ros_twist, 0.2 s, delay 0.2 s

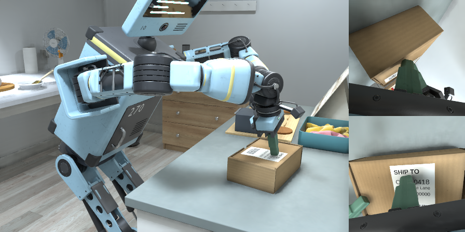R 629 -129 85, 15 20 -97, -7 -97 -22, 0. L 603 -16 84, 40 -77 -49, 67 -11 73, 0. Base. Camera 780 -1100 447, -42 87 -27, 90 44 1

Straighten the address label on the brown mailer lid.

right_twist: {linear: {x: -0.041, y: 0.000, z: -0.003}, angular: {x: -0.13, y: 0.02, z: 0.00}}
right_gripper: {position: 0.004}
left_twist: {linear: {x: 0.000, y: 0.000, z: 0.000}, angular: {x: 0.00, y: 0.00, z: 0.00}}
left_gripper: {position: 0.002}
cmd_vel: {linear: {x: 0.000, y: 0.000}, angular: {z: 0.00}}
